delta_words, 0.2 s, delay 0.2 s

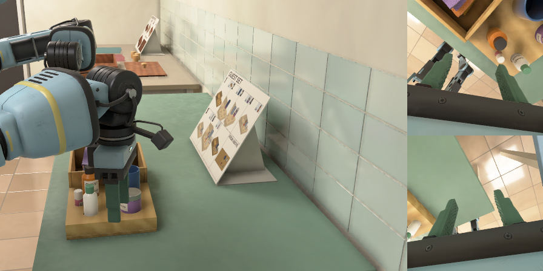R -139 385 732, 1 100 0, -5 0 -100, 59. L -330 401 1122, -1 100 1, 67 1 -74, 70. Base. Camera 1391, 1 33 95, 100 -2 0

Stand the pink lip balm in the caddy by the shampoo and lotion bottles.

done
